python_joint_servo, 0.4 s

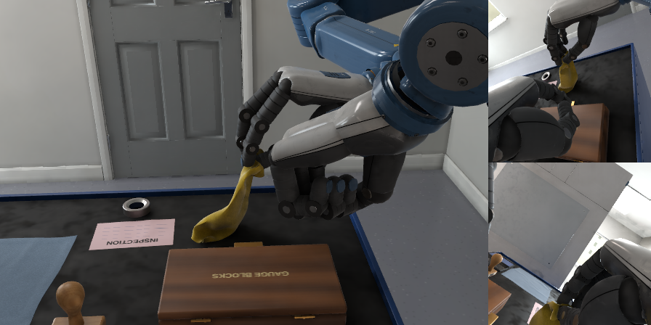R joints 71 14 -97 119 -10 -99 96, 671 153 127, 65 11 -75, 75 6 66, 0, tips 22 62 174, 31 80 178, 5 76 176, -17 74 172, -39 76 155. L joints 18 58 -2 119 85 -86 -22, 588 382 131, -1 1 -100, -57 82 1, 0, tips 47 -111 134, 41 -156 172, 8 -57 90, -14 -54 83, -31 -53 77. Torso joints 467. Camera 702 853 453, -1 -90 -43, -100 3 -2
right.servo_j([1.245, 0.238, -1.700, 2.073, -0.175, -1.721, 1.672])
right.gripper.move(0.000)
right.move_thumb(0.022, 0.062, 0.174)
right.move_index(0.031, 0.080, 0.178)
right.move_middle(0.005, 0.076, 0.176)
right.move_ring(-0.017, 0.074, 0.172)
right.move_little(-0.039, 0.076, 0.155)
left.servo_j([0.319, 1.020, -0.042, 2.076, 1.482, -1.494, -0.390])
left.gripper.move(0.000)
left.move_thumb(0.047, -0.111, 0.134)
left.move_index(0.041, -0.156, 0.172)
left.move_middle(0.008, -0.057, 0.090)
left.move_ring(-0.014, -0.054, 0.083)
left.move_little(-0.031, -0.053, 0.077)
torso.move(0.467)

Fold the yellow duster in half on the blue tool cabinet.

right.servo_j([1.261, 0.249, -1.605, 2.147, -0.013, -1.772, 1.612])
right.move_thumb(0.023, 0.077, 0.168)
right.move_index(0.029, 0.066, 0.173)
right.move_middle(0.006, 0.073, 0.175)
left.servo_j([0.317, 1.020, -0.041, 2.077, 1.481, -1.493, -0.390])
left.move_index(0.041, -0.155, 0.173)
